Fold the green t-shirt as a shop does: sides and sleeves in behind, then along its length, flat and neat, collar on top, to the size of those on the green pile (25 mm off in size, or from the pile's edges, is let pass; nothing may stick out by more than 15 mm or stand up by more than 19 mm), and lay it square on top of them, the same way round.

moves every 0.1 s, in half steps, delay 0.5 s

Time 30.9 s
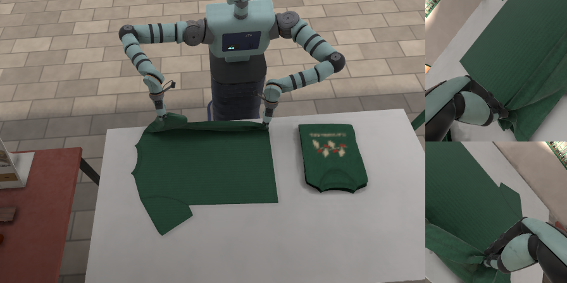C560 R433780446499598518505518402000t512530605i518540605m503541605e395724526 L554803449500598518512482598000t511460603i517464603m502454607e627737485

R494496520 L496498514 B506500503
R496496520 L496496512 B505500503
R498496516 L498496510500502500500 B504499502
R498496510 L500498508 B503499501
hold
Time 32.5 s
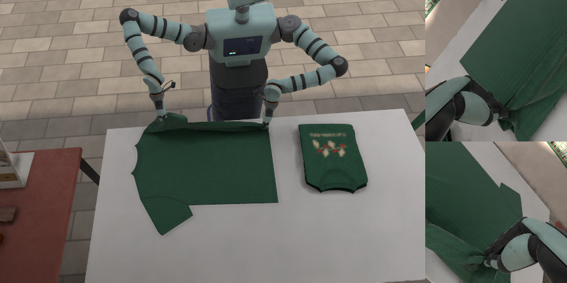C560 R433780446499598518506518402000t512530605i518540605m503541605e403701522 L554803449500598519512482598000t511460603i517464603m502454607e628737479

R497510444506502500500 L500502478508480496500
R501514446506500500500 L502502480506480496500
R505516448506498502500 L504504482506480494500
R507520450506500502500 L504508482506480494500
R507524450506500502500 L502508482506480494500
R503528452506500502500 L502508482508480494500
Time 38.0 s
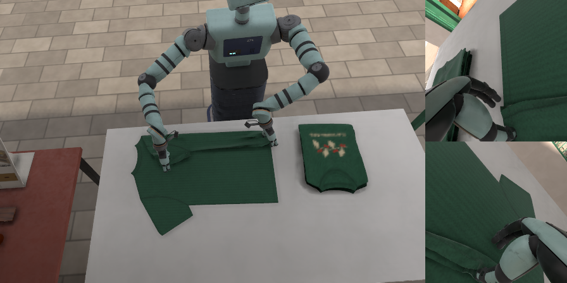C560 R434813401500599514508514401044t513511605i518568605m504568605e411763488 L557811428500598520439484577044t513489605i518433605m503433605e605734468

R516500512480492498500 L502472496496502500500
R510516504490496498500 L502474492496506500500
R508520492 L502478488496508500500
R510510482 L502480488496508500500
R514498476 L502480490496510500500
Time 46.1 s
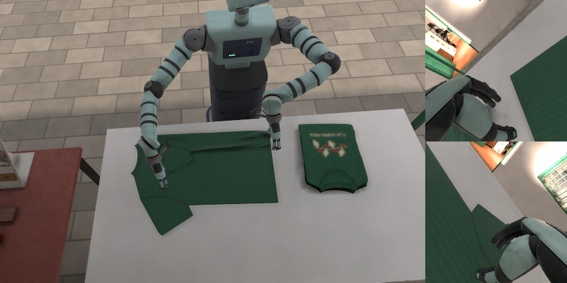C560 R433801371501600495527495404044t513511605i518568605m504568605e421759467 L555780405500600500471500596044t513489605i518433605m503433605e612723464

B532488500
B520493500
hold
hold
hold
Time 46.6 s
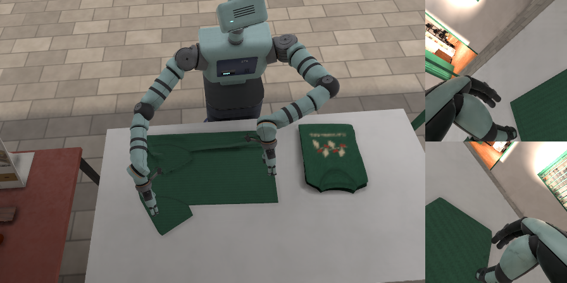C560 R425803342501600496527496404044t513511605i518568605m504568605e413759440 L547781376500600501471499596044t513489605i518433605m503433605e605722437

hold
hold
L500502494
R502498502
hold
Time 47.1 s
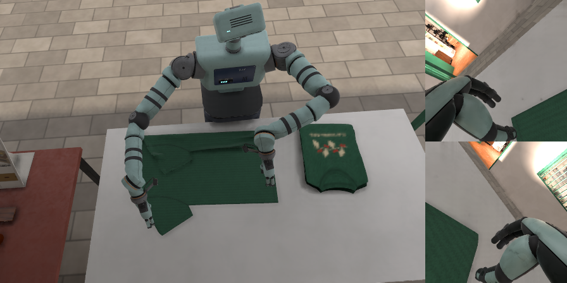C560 R423802333501600496527496404044t513511605i518568605m504568605e410759430 L545781367500600500471500596044t513489605i518433605m503433605e603722427

hold
hold
R514500498500512500500t500503500i500497500m500497500 L514522496500488500500t500497500i500503500m500503500
R526504492502522500500t500505500m500498500 L526548490500476500500t500491499i500506499
R530504490502526500500t501517497i500489498m500494499 L532556488500474500500t500498500i500502500m500502500
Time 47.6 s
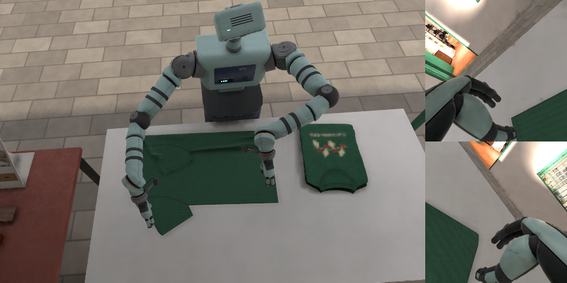C560 R423803332501600496527496404044t513511605i518568605m504568605e411759430 L544781366500600500471500596044t513489605i518433605m503433605e602722427

R532502490502526502500t500504500i500497500m500498500 L532554488500474500500t500491499i500506499m500503499
R530502492502526502500t500498500i500501500m500499500 L532552490498472500500t500502500i500499500m500501500
R528504494502526500500 L532554492498472500500i500499500
R530504494502526500500m500501500 L532554490500472500500m500499501
R528504494502524500500 L528550490500474500500m500499500
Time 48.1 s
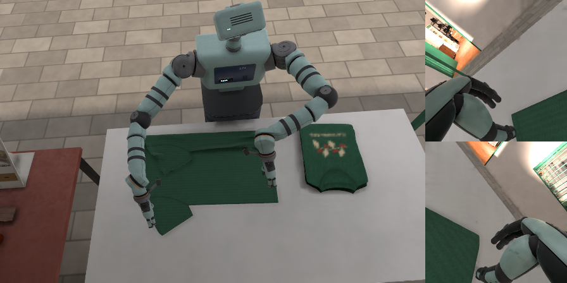C560 R425803332501600497519497402041t513513605i518566606m504566605e412759429 L547786365500600500463500593040t513487604i518435605m503435605e601725426

R518500496502514500500 L518528496
L508506502498496500500
L502496504
hold
hold
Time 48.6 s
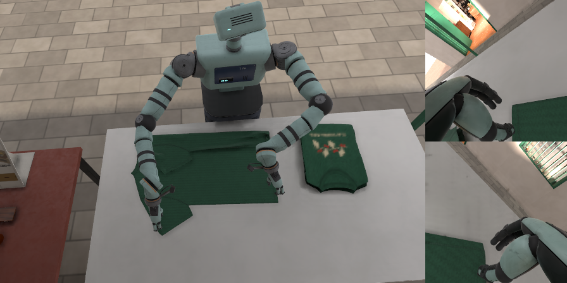C560 R433805329500600499494499400037t513515605i518564605m504564605e417760425 L556802361500600501440499580036t513485604i518436605m503436605e598734424

hold
R504510500 L498510500
R506522498 L496524500
R506526498 L496528500500500498500
R506526500500502502500 L494526500
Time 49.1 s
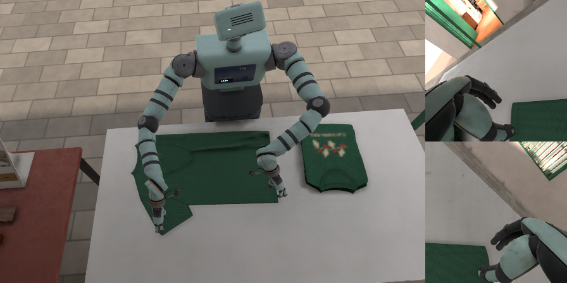C560 R435806328500600500488500401038t513514605i518564605m504564605e420760424 L558806361500600500435500576038t513486604i518436605m503435605e597736424

R504526500 L494526500
R504524500 L496524502
R504514502 L498514502
hold
hold
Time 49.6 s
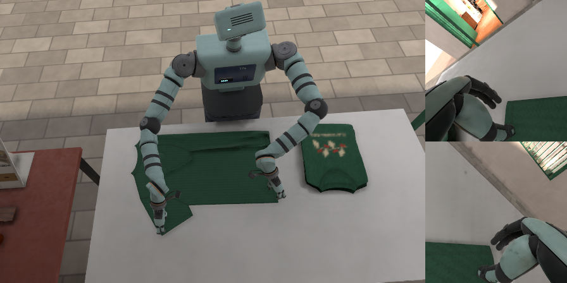C560 R436811327500600500488500401038t513514605i518564605m504564605e422761423 L557811360500600500435500576038t513486604i518436605m503435605e595739423

hold
hold
hold
R502498502 L502500502
R502500502 L502502502
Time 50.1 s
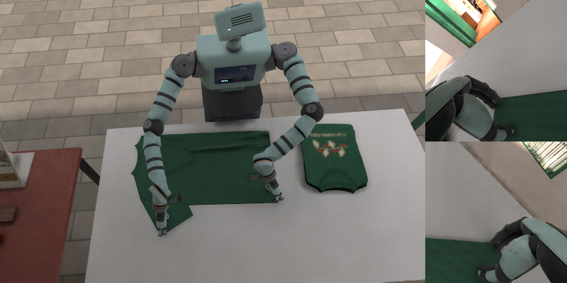C560 R436816326500600500487500401038t513514605i518564605m504564605e425763422 L556816360501600500435500576038t513486604i518436605m503435605e593743423

R502502504 L502502504
R502502504 L502502504
R500500504 L502504502
R500500504 L500504502
L500502502
R502500504 L502502502
L502504502
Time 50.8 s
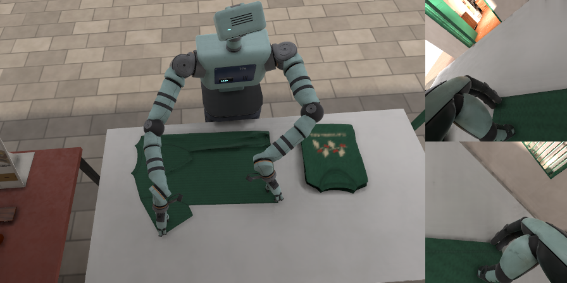C560 R436817326500600500487500401038t513514605i518564605m504564605e426764422 L556817360501600500435500576038t513486604i518436605m503435605e593744423

R500502504
Lm500500501
R502502504500500500500 Lt500500501
hold
Rt500499500
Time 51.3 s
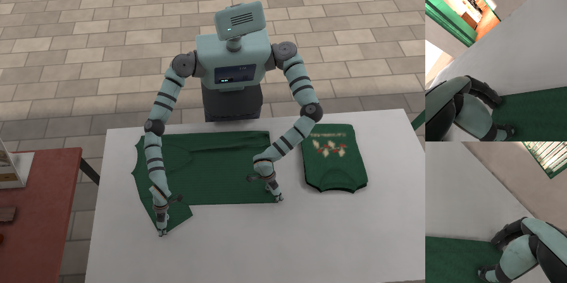C560 R436818326500600500487500401038t513514605i517565605m504565605e426764422 L556818360501600500435500576038t513486604i518436605m503435605e593745423

R500502502
Rm500500501
Ri501499501
Rt500504500i501496500m500497500 Lt500495499i500503500m500504500
Rt500505500i500495500m500495500 Lt500494499i500504500m500505500
Ri500494500m500494500 Li500504500
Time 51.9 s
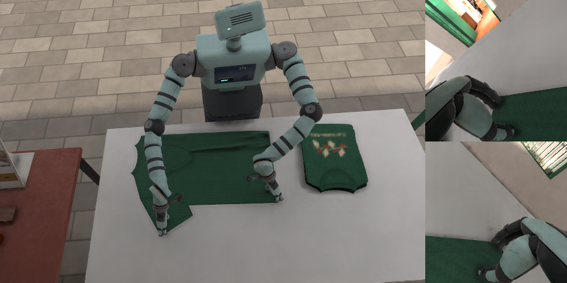C560 R436818326500600500487500401038t513515604i517565605m504565605e426764422 L556818360501600500435500576037t513486605i518436605m503436605e592745423

Rt500505500i500495500m500495500 Li500504500m500505500
R500500504i500495500m500495500 Lt500496500i500504500m500504500
R500502504t500505500i500494500m500495500 Li500504500m500504500
Rt500505500i500494500m500495500 Lt500501500i500504500m500504500
Rt500505500i500494500m500495500 L502502502i500504500m500504500
Rt500505500i500494500m500495500 Li500504500m500504500
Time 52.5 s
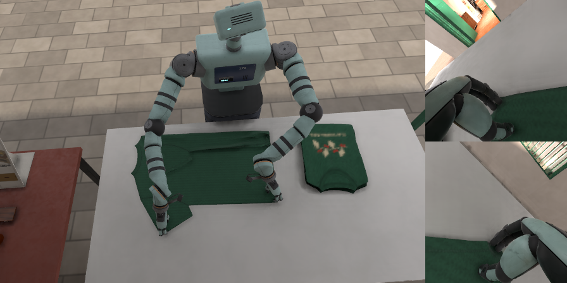C560 R436818326500600499487499401031t513517605i518561605m504560605e426764422 L556818360501600500435500576031t513483604i518439605m503439605e592745423

Rt500506500i500494500m500495500 Li500504500m500504500
Rt500506500i500494500m500495500 Li500504500
R500502504t500507500i500493500m500494500 L500504502i500504500m500504500
Rt500507500i500493500m500494500 Li500504500
Rt500508499i500493499m500494499 Li500504500m500503501
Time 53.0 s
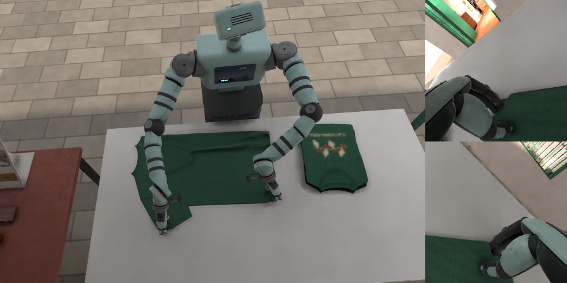C560 R436818326500600500487500401020t512522605i518554606m504554605e426764422 L556818360500600500435500576025t513482604i518445605m503445605e592745423

R500502502t500508499i500492498m500494499 Li500504500m500503501
Rt500509499m500494500 Li500504500m500504500
Rt500505499 Li500505500m500504500
Rt501508498m500498499 Li500505500m500504500
Rt501513496i499493497m500496498 Li500505500m500504501
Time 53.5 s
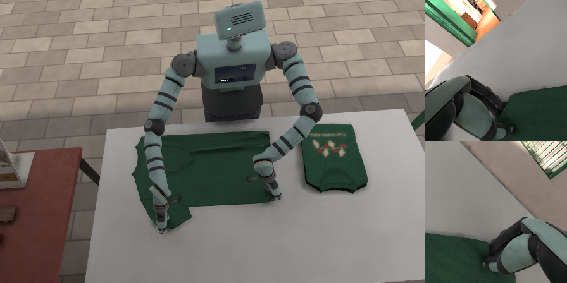C560 R436818326500600500487500401006t512527605i518546606m504546606e426764422 L556818360500600500435500576020t513483604i518450605m503451604e592745423

Rt502516495i499491496m500496497 Li500505499m500504501
Rt502521493i498488495m500494497 Li500504499m500504501
Rt503527489i497485493m501492496 Lt500496500m500499500
R500496504t503527488m501492495 L500498504t501488499i499505498m500501499
R500488506t504527488i497485492m501491495 L500490506t502480496i498510495m500503498
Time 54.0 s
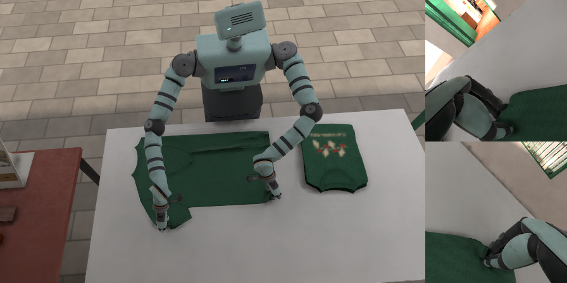C560 R436818326500600500487500401000t512530606i518541605m504541606e426764422 L556818360500600500435500576014t513483604i518456605m503456605e592745423

R500478506 L502480506t502476493i498513493m501506497
R500472508 L502474508t502479493i498512493m501507497
R502470510 L502472510i497512494
R502472510m498491495 L502472508m499507497
R502478506 L502480506t502479493
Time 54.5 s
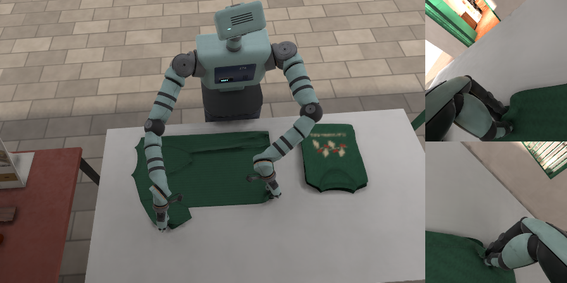C560 R436818327500600500487500401000t512532606i519540605m503541606e426764422 L556818360500600500435500576006t513480604i518462604m504461604e593745423

R500488504 L500490504
Lm498507496
Lt502478492
hold
hold
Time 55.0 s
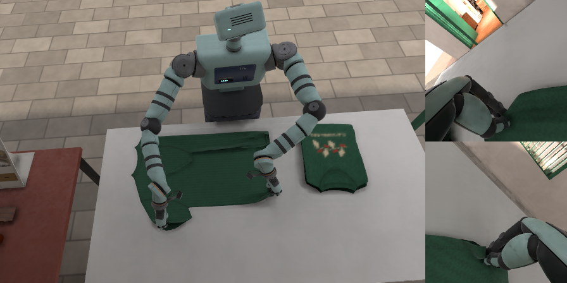C560 R436812328500600500487500401000t513532606i518541605m507541606e422762423 L556812361500600500435500576000t513476604i517463604m506462604e595741423

R502476508500496500500 L502494508498506500500
R502456512500492500500 L500488514498512502500
R502450518500492500500 L500486516496514502500
R500452522500494500500 L500486514496514500500
R500452526498496500500 L502488512496514498500
R500454528498496500500 L500488512494514500500
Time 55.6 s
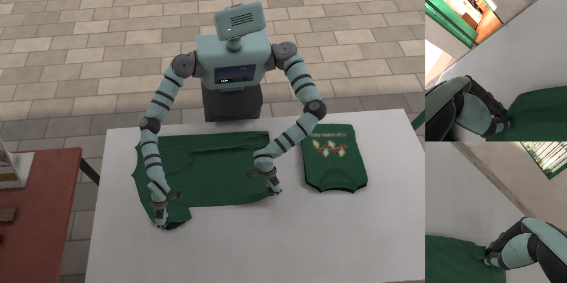C560 R436811328500600500487500401000t512532606i518541605m506541606e422762424 L556811361501600500435500576000t513475604i517463604m506462605e595740423

R500458532498496498500 L500488514494514500500
R501458536496496498500 L500490514496514500500
R501460540494496500500 L502490514496514498500i498513493
R499462542494496500500 L500490514496514498500
R499466544496496500500 L500490516496514500500
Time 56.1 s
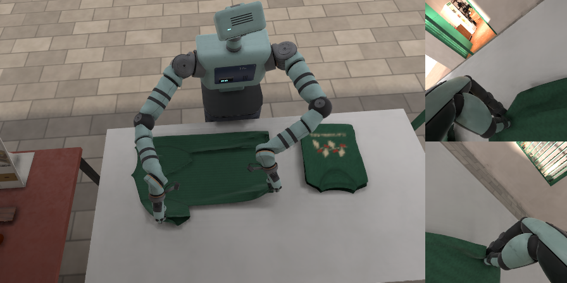C560 R436799332499600499493499400000t512532606i518541605m506541606e414758427 L555809364500600496445503583000t513475604i517463604m506463605e600738425

R499468544496496498500 L500492516494514500500
R499470548496496498500 L502492516494514498500
R499474550496494500500 L500494516496514498500
R499478552496494500500i498484492 L500494516496514498500
R499480552496496500500 L500494516496514498500
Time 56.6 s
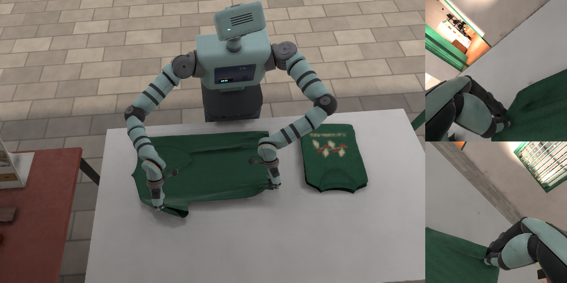C560 R436789341500600494496494400000t512532606i518541605m506541606e404755434 L555806367501600492457508590000t513475604i518463604m506463605e606737427

R499482554494496500500 L502494516494514498500e510494506
R499484556494496500500 L502494516494514498500
R499490558496496500500 L500496518496514498500
R499494552496496500500e477466542 L500498516496512498500
R500496532 L500496510
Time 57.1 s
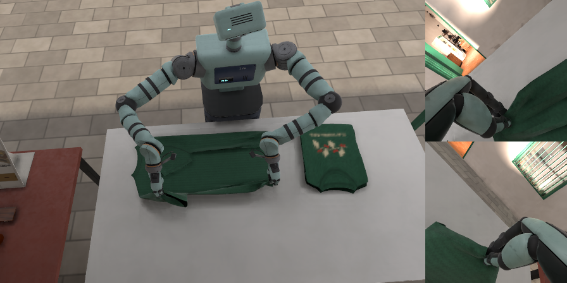C560 R435782354500599489501489401000t512532606i518541605m506541606e395750444 L555805371500599487469513594000t514475604i518463604m506463605e610736430

L500496504500502500500
R502498502 L502498500500502500500
hold
hold
hold
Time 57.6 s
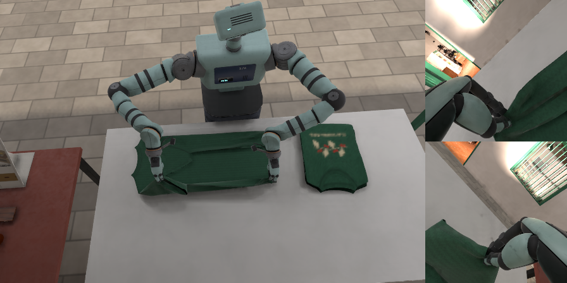C560 R435779368500599483505483402000t512532606i518541605m506541606e387742457 L555805375501598482482518597000t514475604i518463604m506463605e614735432

hold
hold
hold
R502496498 L502498500 B499500500
R502496494 L504498496 B497500499
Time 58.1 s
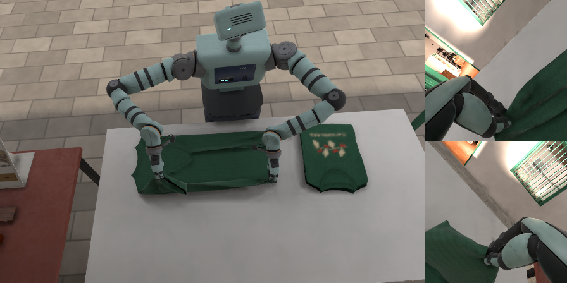C560 R435779369500599484505484401000t512532606i518541605m506541606e386741458 L555805375501598482484518597000t514475604i518463604m506463605e614735432

R504496492 L504496494 B495501499
R504494490 L504496492 B494501498
R506494486 L506496488498498500500 B492501498
R506498480500498500500 L506498482 B490501498
R506496478 L506498482 B489501497
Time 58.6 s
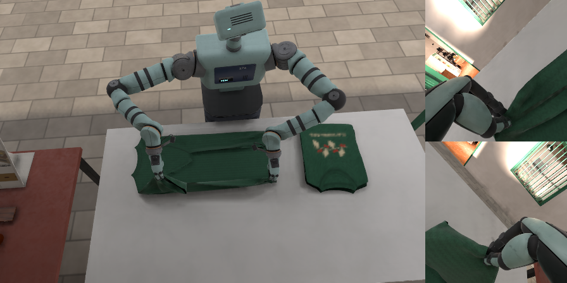C560 R435779369500599484505484401000t512532606i518541605m506541606e387741458 L555805375500598482484518597000t514475604i518463604m506463605e614735432

R508496476 L506496480500498500500 B488501496
R508496472498498500500 L508496476 B487502496
R508496470 L508496476 B486502497
R510496468 L510496474 B485502497
R510496466 L510498472500498500500 B484502496
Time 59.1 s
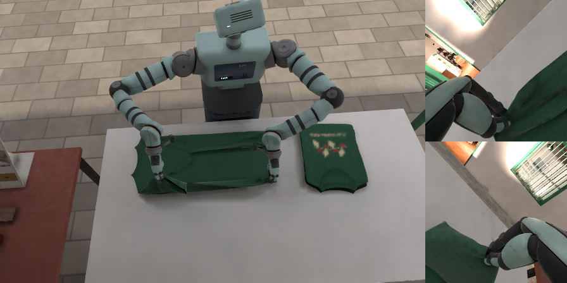C560 R435779369501599484505484401000t512532606i518541605m506541606e388744459 L555805374500598481483518597000t514475604i518463604m506463605e613736435

R510496466498498500500 L508498472 B484502495
R508496468 L508496474 B484502496
R508496466 L508496472498498500500e486500492 B484502496
R510494466500498502500 L510496472 B484501496
R510496468 L508496474 B485501496
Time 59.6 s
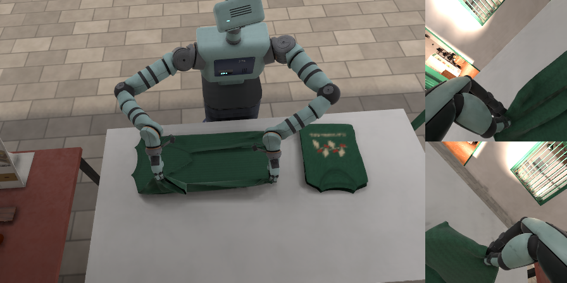C560 R435779369501599484504484401000t512532606i518541605m506541606e392748461 L555805374501598482484518597000t514475604i518463604m506463605e611736440

R508496470498498500500 L508496476500498500500 B486502496
R508496472 L508496478 B487502496
R508496476 L508496480 B488502497
R506496478 L506498482 B489501498
R506496480 L506498484 B490501498
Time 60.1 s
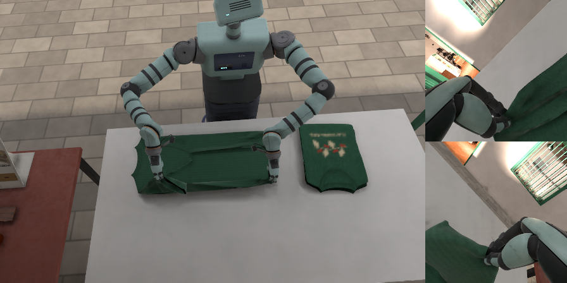C560 R435779369500599484505484401000t512532606i518541605m506541606e397751463 L555805374501598482484518597000t514475604i518463604m506463605e607737446

R504496484 L504496488498498500500 B492501498
R506496490500498500500 L504496490 B494501498
R504496492 L502498492 B495500498
R502498496 L502498496
B499500500
